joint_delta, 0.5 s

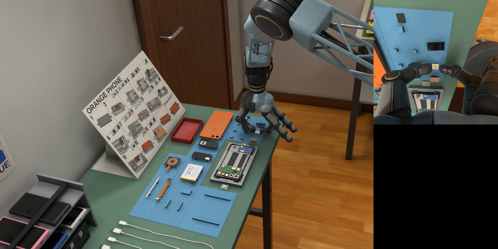R joints 12 64 -35 90 52 46 111, 654 -399 10, 0 7 -100, -100 4 0, 15, tips 0 -20 158, 30 125 157, 0 18 160, -30 123 158. Torso joints 605. Camera 310 883 1034, 36 -73 -59, -93 -36 -12

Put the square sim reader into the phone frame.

R500500500500500500500490t500505500i500500501m500495500r500502499
